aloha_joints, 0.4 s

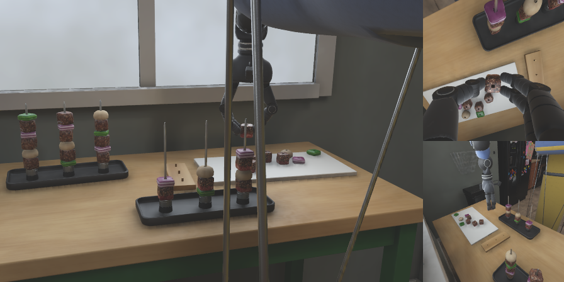R joints 85 34 -112 98 -66 -8 94, 738 -171 156, 1 0 -100, 51 86 1, 27, tips 0 -26 176, 15 23 178, -15 23 178. Torso joints 944. Camera -246 346 414, 89 -38 -26, -39 -92 2
[1.485, 0.586, -1.954, 1.711, -1.146, -0.142, 1.642, 0.17, 0.000, -0.026, 0.176, 0.015, 0.023, 0.178, -0.015, 0.023, 0.178, 0.944]

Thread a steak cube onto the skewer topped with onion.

[1.541, 0.466, -1.920, 1.793, -1.221, -0.110, 1.672, 0.08, 0.000, -0.019, 0.173, 0.015, 0.017, 0.176, -0.015, 0.019, 0.176, 0.941]
